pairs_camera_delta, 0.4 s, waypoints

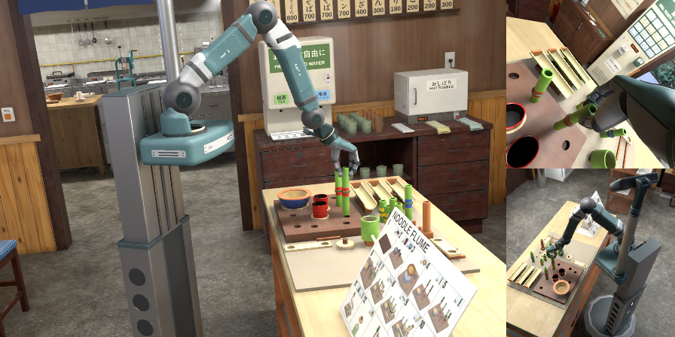R 315 13 1840, 8 96 27, 96 -15 24, 16, tips 15 30 124, 24 62 125, 7 61 126. Base. Camera 736, -8 -96 -27

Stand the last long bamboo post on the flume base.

position x=+2 y=+16 z=+4 rotation rx=+0.2 ry=+0.0 rz=-0.2 grip=-15 thumb thumb_x=+0 thumb_y=+8 thumb_z=-2 index index_x=-1 index_y=-3 index_z=-1 middle middle_x=+0 middle_y=-5 middle_z=-2 | base forward=+0 left=+0 turn_left=+0.0
